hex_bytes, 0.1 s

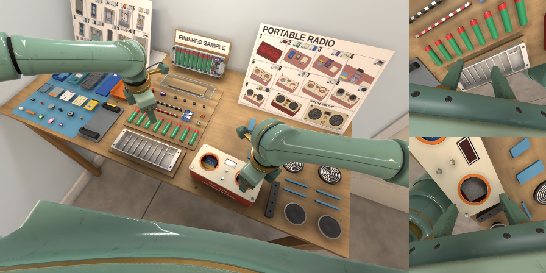R 137 533 191, 0 100 1, 71 -1 70, 76. L -178 498 395, 0 100 1, 47 1 -88, 50. Base. Camera 637, 0 85 52, 100 0 0

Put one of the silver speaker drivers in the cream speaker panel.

7088437FE7FD8028B44EB8008008008008008008A7800800800
